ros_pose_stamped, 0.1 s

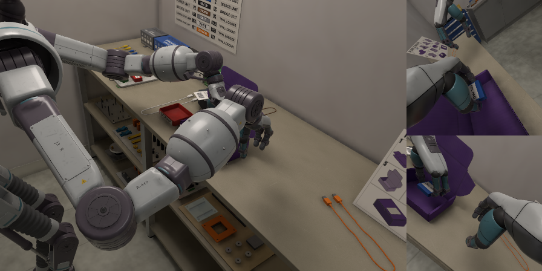R 635 -550 1031, 1 0 -100, 98 21 1, 60, tips 22 18 153, 29 98 155, 6 98 155. L 679 -325 968, 0 0 -100, 2 100 0, 53, tips 21 -20 153, 30 -92 154, 6 -93 155. Base. Camera -47 -1167 1697, 50 65 -57, 81 -58 6
right_pose: {position: {x: 0.6351, y: -0.5500, z: 1.0308}, orientation: {x: 0.630, y: 0.776, z: 0.003, w: 0.001}}
right_gripper: {position: 0.0598}
right_thumb: {thumb_x: 0.0215, thumb_y: 0.0181, thumb_z: 0.1533}
right_index: {index_x: 0.0294, index_y: 0.0980, index_z: 0.1549}
right_middle: {middle_x: 0.0057, middle_y: 0.0985, middle_z: 0.1550}
left_pose: {position: {x: 0.6788, y: -0.3249, z: 0.9682}, orientation: {x: 0.009, y: 1.000, z: 0.001, w: 0.001}}
left_gripper: {position: 0.0527}
left_thumb: {thumb_x: 0.0205, thumb_y: -0.0196, thumb_z: 0.1531}
left_index: {index_x: 0.0296, index_y: -0.0923, index_z: 0.1543}
left_middle: {middle_x: 0.0058, middle_y: -0.0929, middle_z: 0.1547}
base: {forward: 0.0000, left: 0.0000, turn_left: 0.000}

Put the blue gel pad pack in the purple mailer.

right_pose: {position: {x: 0.6350, y: -0.5497, z: 1.0310}, orientation: {x: 0.630, y: 0.776, z: 0.003, w: 0.001}}
right_thumb: {thumb_x: 0.0215, thumb_y: 0.0177, thumb_z: 0.1533}
right_index: {index_x: 0.0294, index_y: 0.0974, index_z: 0.1549}
right_middle: {middle_x: 0.0056, middle_y: 0.0983, middle_z: 0.1549}
left_pose: {position: {x: 0.6768, y: -0.3213, z: 0.9542}, orientation: {x: 0.009, y: 1.000, z: 0.001, w: 0.001}}
left_gripper: {position: 0.0378}
left_thumb: {thumb_x: 0.0213, thumb_y: -0.0377, thumb_z: 0.1502}
left_index: {index_x: 0.0292, index_y: -0.0806, index_z: 0.1523}
left_middle: {middle_x: 0.0062, middle_y: -0.0853, middle_z: 0.1524}
base: {forward: -0.0001, left: 0.0000, turn_left: 0.000}
